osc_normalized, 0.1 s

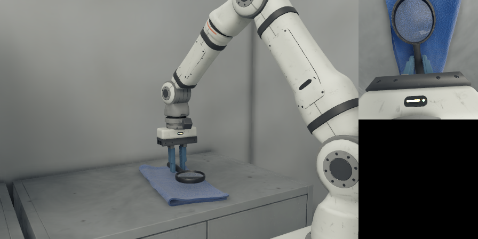R 579 78 44, -1 -1 -100, 10 99 -1, 21. Camera -329 601 337, 86 -50 -14, -50 -86 -1

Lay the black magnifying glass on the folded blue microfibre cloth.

[0.003, 0.009, -0.033, 0.000, 0.000, 0.000, 0.76]
